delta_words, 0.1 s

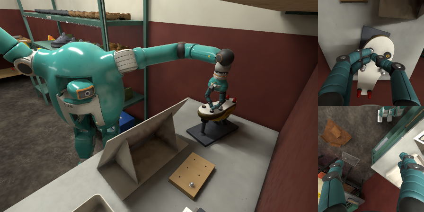R -672 132 438, 0 100 0, 100 0 7, 126, tips 0 -75 146, 12 74 147, -12 74 147. L 280 391 679, -1 100 1, -72 -1 69, 0, tips 0 7 143, 12 -9 145, -12 -8 146. Base. Camera 600, 2 51 86, 100 -4 0

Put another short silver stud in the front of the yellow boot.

R right 0 L up 1 near 1 ccw 11 open 24t500516502i500488502m500487500
